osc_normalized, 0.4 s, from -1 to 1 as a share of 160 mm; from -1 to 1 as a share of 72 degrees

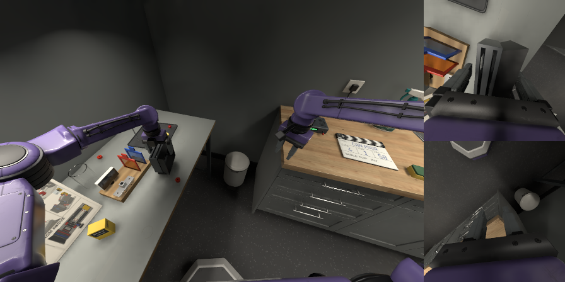R 478 -301 1110, -1 -1 -100, 77 64 -1, 37. L 598 230 1007, 0 0 -100, -9 -100 0, 94. Base. Camera 132 -3 1535, 70 -3 -71, -4 -100 0

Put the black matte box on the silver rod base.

[0.000, 0.000, 0.000, 0.000, 0.000, 0.000, 0.20, 0.000, 0.000, 0.000, 0.000, 0.000, 0.000, -0.14, 0.000, 0.000, 0.000]
